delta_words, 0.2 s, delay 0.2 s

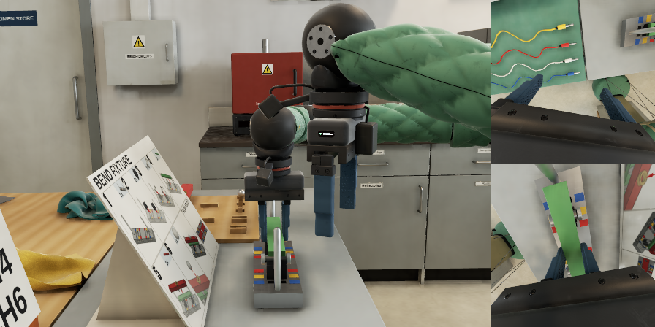R 49 327 934, 0 100 0, -100 0 1, 29. L 111 187 613, 0 100 0, 40 0 92, 110. Camera 420, 0 20 98, 100 2 0

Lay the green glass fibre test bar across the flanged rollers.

R down 5 away 1 tipaway 0 close 29 L right 0
